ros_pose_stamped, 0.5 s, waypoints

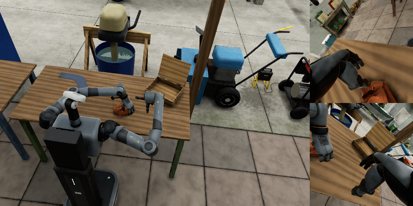R 379 -425 252, -8 1 -100, 99 -15 -8, 73, tips 16 2 124, 28 91 125, 6 91 125, -17 91 121. L 465 -230 64, 7 11 -99, 50 86 13, 43, tips 17 -17 124, 26 -76 124, 6 -77 125, -15 -77 121. Base. Camera -786 -513 1524, 69 3 -72, 12 -99 7
right_pose: {position: {x: 0.3795, y: -0.4253, z: 0.2522}, orientation: {x: -0.758, y: -0.652, z: 0.027, w: 0.031}}
right_gripper: {position: 0.0726}
right_thumb: {thumb_x: 0.0164, thumb_y: 0.0022, thumb_z: 0.1238}
right_index: {index_x: 0.0276, index_y: 0.0911, index_z: 0.1247}
right_middle: {middle_x: 0.0056, middle_y: 0.0914, middle_z: 0.1245}
right_ring: {ring_x: -0.0166, ring_y: 0.0915, ring_z: 0.1212}
left_pose: {position: {x: 0.4647, y: -0.2303, z: 0.0642}, orientation: {x: 0.259, y: 0.964, z: 0.065, w: 0.019}}
left_gripper: {position: 0.0434}
left_thumb: {thumb_x: 0.0170, thumb_y: -0.0167, thumb_z: 0.1238}
left_index: {index_x: 0.0262, index_y: -0.0763, index_z: 0.1245}
left_middle: {middle_x: 0.0056, middle_y: -0.0770, middle_z: 0.1246}
left_ring: {ring_x: -0.0153, ring_y: -0.0767, ring_z: 0.1209}
base: {forward: 0.0000, left: 0.0000, turn_left: 0.000}

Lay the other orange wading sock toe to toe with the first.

right_pose: {position: {x: 0.3795, y: -0.4252, z: 0.2524}, orientation: {x: -0.756, y: -0.653, z: 0.028, w: 0.030}}
right_gripper: {position: 0.0729}
right_thumb: {thumb_x: 0.0165, thumb_y: 0.0019, thumb_z: 0.1238}
right_index: {index_x: 0.0274, index_y: 0.0909, index_z: 0.1247}
right_middle: {middle_x: 0.0056, middle_y: 0.0913, middle_z: 0.1245}
right_ring: {ring_x: -0.0163, ring_y: 0.0909, ring_z: 0.1212}
left_pose: {position: {x: 0.4687, y: -0.2271, z: 0.0891}, orientation: {x: 0.146, y: 0.988, z: 0.054, w: 0.015}}
left_gripper: {position: 0.0546}
left_thumb: {thumb_x: 0.0170, thumb_y: -0.0119, thumb_z: 0.1238}
left_index: {index_x: 0.0264, index_y: -0.0812, index_z: 0.1244}
left_middle: {middle_x: 0.0056, middle_y: -0.0813, middle_z: 0.1247}
left_ring: {ring_x: -0.0154, ring_y: -0.0813, ring_z: 0.1209}
